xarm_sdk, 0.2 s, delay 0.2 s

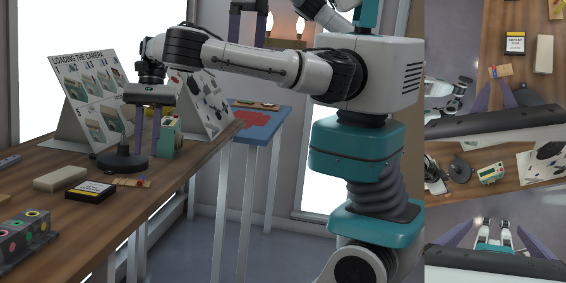R 370 44 311, 0 0 -100, 0 -100 0, 128. L 462 338 74, -20 29 -94, 87 49 -3, 29. Base. Camera -347 1300 430, 52 -82 -25, -83 -55 8
right.set_servo_cartesian([369.8, 43.6, 311.3, -180.0, 0.0, 0.0])
right.set_gripper_position(850)
left.set_servo_cartesian([461.6, 337.9, 74.4, -178.1, -20.3, 118.8])
left.set_gripper_position(191)
base.move(0.0, 0.0, 0.0)

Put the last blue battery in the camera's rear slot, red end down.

right.set_servo_cartesian([370.0, 43.6, 311.1, -180.0, 0.0, 0.0])
left.set_servo_cartesian([457.7, 346.5, 50.6, -180.4, -25.2, 121.4])
base.move(-0.2, 0.0, 0.0)
